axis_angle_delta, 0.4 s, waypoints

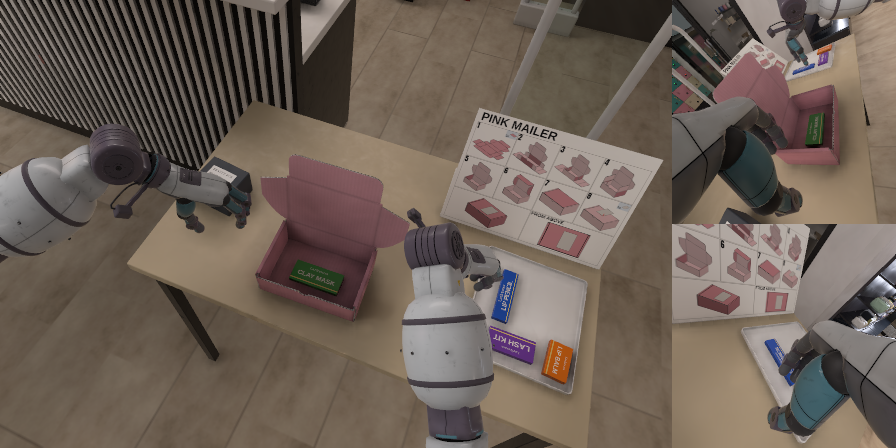R 816 -320 117, 1 -2 -100, 58 -81 2, 50, tips 21 23 153, 30 93 155, 6 93 155. L 691 202 201, 5 -7 -100, -55 83 -9, 66, tips 21 -15 153, 30 -101 154, 6 -101 155. Base. Camera 290 -219 993, 52 20 -83, 40 -92 3

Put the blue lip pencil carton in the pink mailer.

right position: 5.9 -9.6 -2.7; rotation: -0.02 0.00 -1.00 29.6; gripper: 4.9; thumb: 0.0 0.0 0.0; index: 0.0 0.0 0.0; middle: 0.0 0.0 0.0
left position: 0.1 0.1 0.0; rotation: -0.79 0.59 -0.16 0.1; gripper: 6.6; thumb: 0.0 0.0 0.0; index: 0.0 0.0 0.0; middle: -0.1 0.0 0.0
base: 0.0 0.0 0.0
